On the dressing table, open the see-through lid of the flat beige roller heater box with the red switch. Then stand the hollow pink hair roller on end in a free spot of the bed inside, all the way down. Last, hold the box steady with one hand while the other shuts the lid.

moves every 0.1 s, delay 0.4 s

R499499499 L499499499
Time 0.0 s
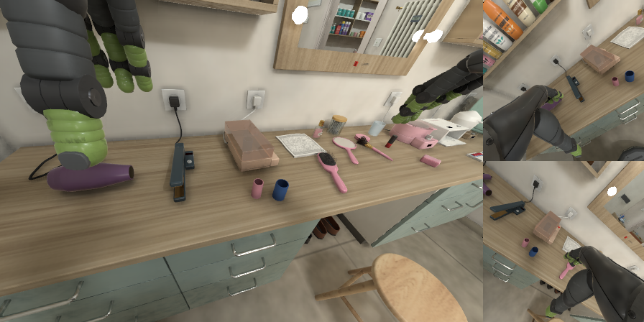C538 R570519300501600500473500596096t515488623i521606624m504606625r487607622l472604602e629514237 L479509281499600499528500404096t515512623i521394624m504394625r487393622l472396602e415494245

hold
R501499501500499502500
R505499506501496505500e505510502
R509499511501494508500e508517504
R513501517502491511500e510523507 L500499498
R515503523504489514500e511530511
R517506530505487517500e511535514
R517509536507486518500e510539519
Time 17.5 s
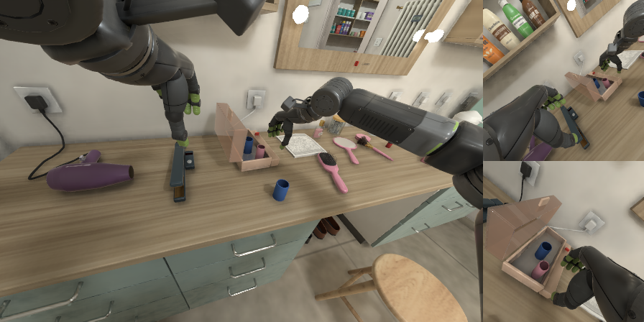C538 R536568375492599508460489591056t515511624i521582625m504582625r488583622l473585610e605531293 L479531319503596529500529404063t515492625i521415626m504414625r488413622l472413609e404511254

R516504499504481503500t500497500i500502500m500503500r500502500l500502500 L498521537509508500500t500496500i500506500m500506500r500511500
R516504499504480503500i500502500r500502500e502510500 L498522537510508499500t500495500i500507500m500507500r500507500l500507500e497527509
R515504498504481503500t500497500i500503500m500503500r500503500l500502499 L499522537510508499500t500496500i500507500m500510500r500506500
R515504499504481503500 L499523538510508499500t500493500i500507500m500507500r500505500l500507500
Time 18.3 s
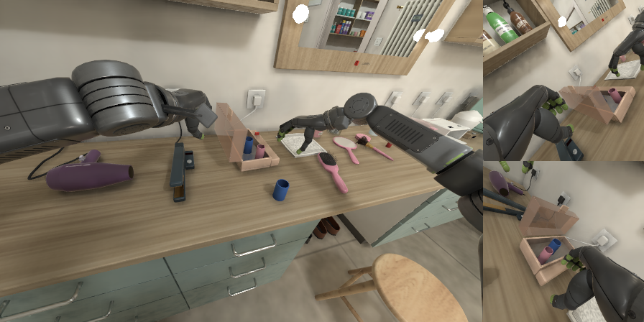C538 R549572374478597511422476558066t515506624i521587626m504588625r488588622l473588610e614542289 L479548350513586549479551417029t515476625i521432626m504432625r488430622l472428609e400532262

R513503499504483503500t500498500m500502500r500502500l500503499 L510511522t500497499i500502499m500501499
R510503498503485503500 L507508513501500499500t500492498i500504499m500503499
R506500498502491502500 L503502505t501489496i500505498m500504499
Lt501486495i500507498
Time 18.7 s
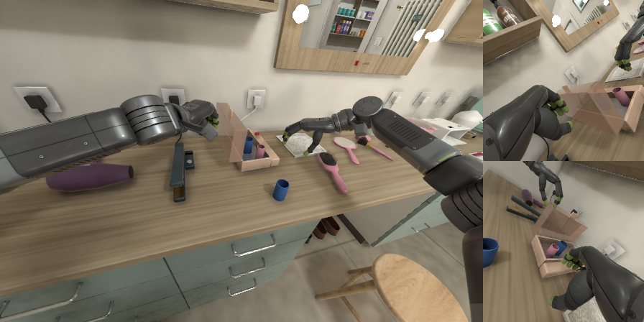C538 R555574374471595509411469534071t515504624i521590626m504590625r488591622l473590609e612546291 L482558366517583554473556422017t516469624i521438625m504436625r488436622l472434609e405541267

Lt499508503i500495502m500499502
Lm500497502
hold
hold
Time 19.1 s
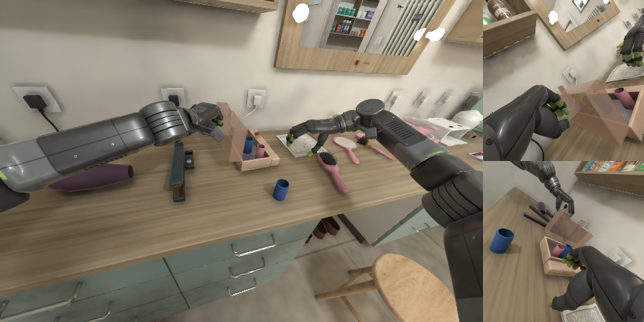C538 R559575373466594507408465518074t515502624i522591626m504591625r487592622l473593608e607548295 L485561371517582555474557422000t516457621i521445623m504440624r488438622l472435609e410543271

L499498499
L499497498
hold
hold
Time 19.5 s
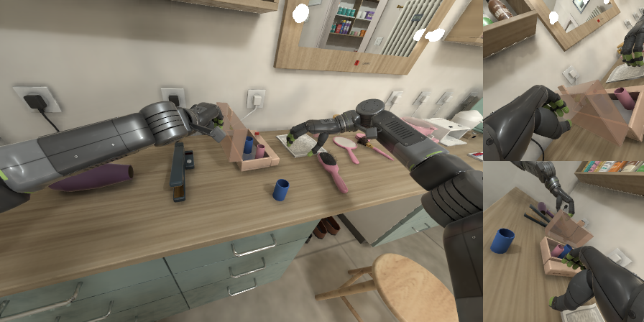C538 R559575373466594507408465518074t515502624i522591626m504591625r487592622l473593608e607548295 L485561371517582555474557422015t515468625i521438626m504438625r488438622l472435609e410544271

hold
Rt501500500i500501500
Rt517509502i500510498m500504500r500501500
Rt544531495i502526492m500515500r499510499l498503499
Rt555557479i503535485m501540493r498525495l495509496
Rt539575460i504539477m501548485r496543483l491521487
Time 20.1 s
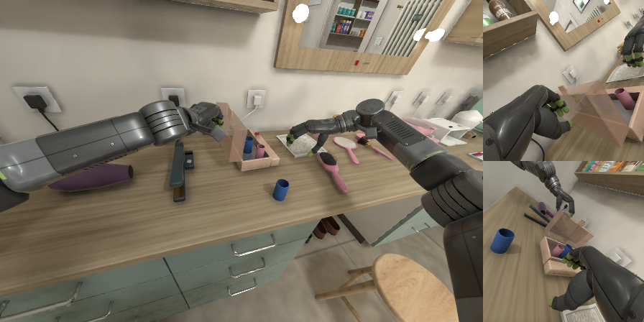C538 R559575373466594507408465518074t515502624i522591626m504591625r487592622l473593608e607548295 L485561371517582555474557422015t515468625i521438626m504438625r488438622l472435609e410543271

Rt498575453i503524483m501539481r496537482l490526480
Rt485549467i502512490m500519487r497521486l493518484
Ri501504495m500510491r499510491
Rt493506496i501505495m500506494r499507493
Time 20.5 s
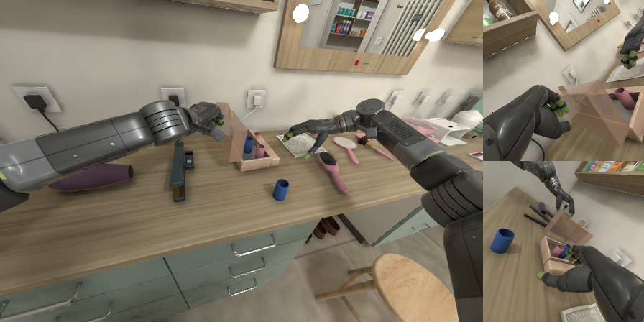C538 R559575373466594507408465518064t567541615i524621615m504620624r486610620l469599605e607548295 L485561371517582555474557422015t515468625i521438626m504438625r488438622l472435609e410543271

R499500499t495502501m500505495l499503497
R499508499t496501500
R499517500t498501500
R499529500500500499500l499501499
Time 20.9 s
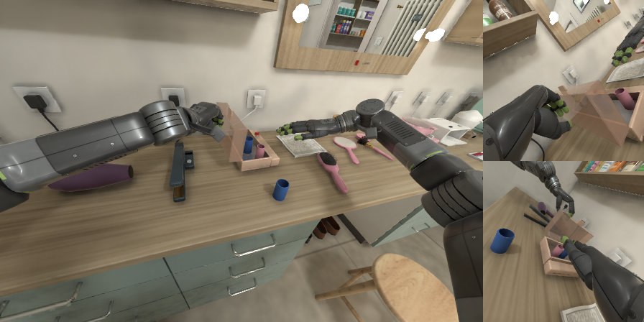C538 R559575373466594507408465518027t560602574i526640600m504650606r483641601l461620588e607548295 L485561371517582555474557422015t515468625i521438626m504438625r488438622l472435609e410543271

R498535501l499501498e496512503
R497539500e496513503
R497537499t501500500e496516504
R499530499l500501499e496518503
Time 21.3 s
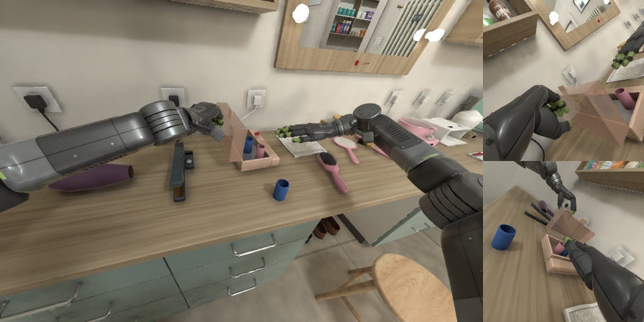C538 R559579374466594507408465518029t556604574i527644597m504654602r482645598l460623585e607550295 L485561371517582555474557422015t515468625i521438626m504438625r488438622l472435609e410543271

R499520499e496514503
R500513499
R499510498t499500500l500502498
R500505498
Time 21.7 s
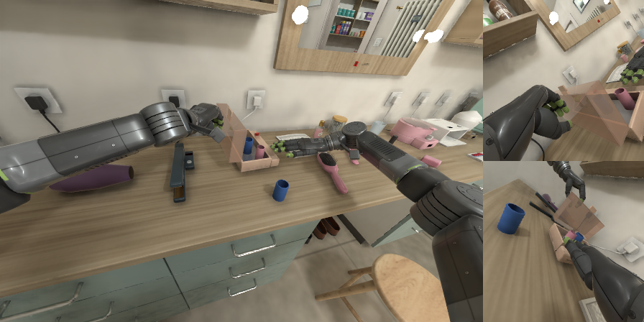C538 R558595374467594507408466518030t557604574i527644597m504654602r482645598l460622586e606555296 L484561371517582555474557422015t515468625i521438626m504438625r488438622l472435609e410544271

R499502498500499499500i500497503
Ri500497503m500498502
Ri500498502m500498503r501499501
R500501498i500499500m501497503
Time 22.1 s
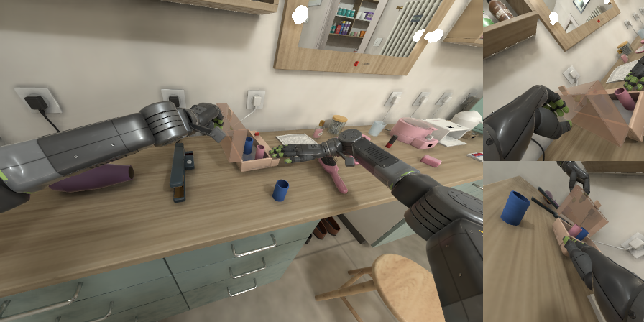C538 R558601375466594508408465518031t556604574i527644596m504655600r482646597l460624585e606559296 L484561371517582555474558423015t515468625i521438626m504438625r488438622l472435609e410544271

L503498500
Rm501497503r501499500 L510497502
Rm501497504r501499501 L519496505
Ri501500500r501498501 L528494508500500501500
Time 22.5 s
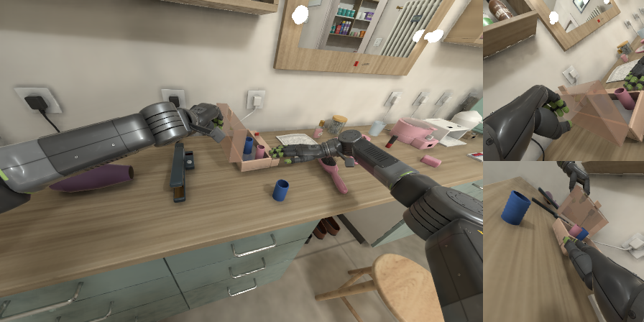C538 R558601375466594508408465517031t556604574i527644596m504655600r482646597l460624584e605560296 L484561371517582555474557422015t515468625i521438626m504438625r488438622l472435609e410544271

Rm501496505 L533494510
Rr500498502 L537496511e538496513
Ri500499502r500501500 L536501511e538499512
L534504511e538502510
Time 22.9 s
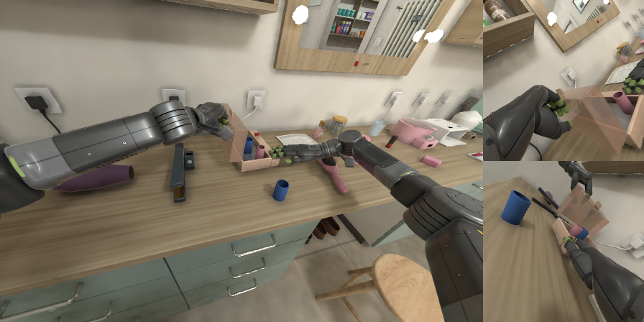C538 R558601375466594508408465517031t556604574i527644595m504655600r483646596l460624584e606560296 L491560373517582555474557422015t515468625i521439625m504438625r488438622l472435609e417543274

Rm501495505r500499502 L530507510e536506509
L527508508i501499500e533506507
Rm501495506r500499501 L522510507i500499500
Ri499499502m501495506 L518509505
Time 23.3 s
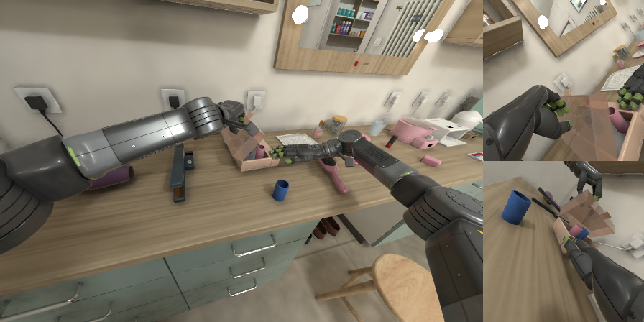C538 R558601375466594508408465517031t556604574i527644595m504655600r483646596l460624584e605560296 L503560378517582554473557422015t515468625i521439625m504438625r488438622l472435609e427542278

Rr500499501 L513508504
Ri499499501 L510507502t501501499
Ri500499501m501494506 L508506502i500501500
Ri500499501 L507505501
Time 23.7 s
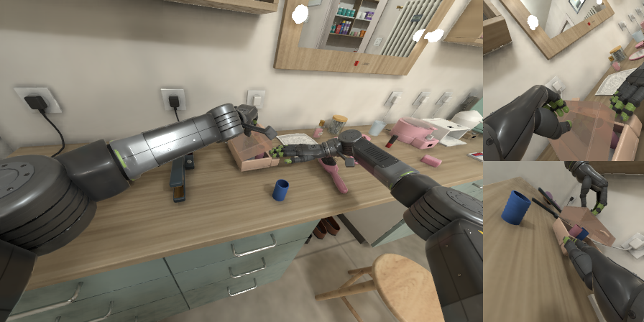C538 R558600375466594508408465517030t556604574i527644596m504655601r483645597l460624584e605560296 L514564381517582554473557422015t515468625i521438626m504438625r488438622l472435609e439544280

L505504501
L503503500
Ri500500499 L503502500
Ri500500499 L502502500t500500501
